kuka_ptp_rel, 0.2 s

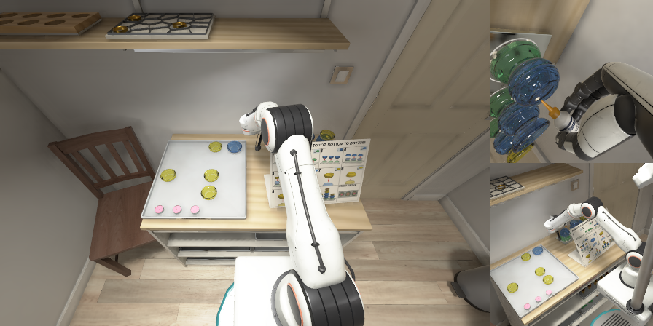R joints -12 53 79 -105 59 4, 819 -90 152, 12 -97 -21, 87 20 -45, 27, tips 22 38 177, 34 85 179, 8 88 178, -15 61 79, -32 59 72. Torso joints 586. Base. Head 0 50. Camera 19 157 828, 64 0 -77, 0 -100 0

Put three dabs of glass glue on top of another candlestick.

PTP_REL {A1 -0.34, A2 0.73, A3 -1.56, A4 0.50, A5 0.14, A6 -0.83}
GRIP(12.0)
SET_thumb({thumb_x -0.7, thumb_y -1.2, thumb_z 0.1})
SET_index({index_x 0.4, index_y 1.0, index_z 0.5})
SET_middle({middle_x 0.4, middle_y 1.3, middle_z -0.1})
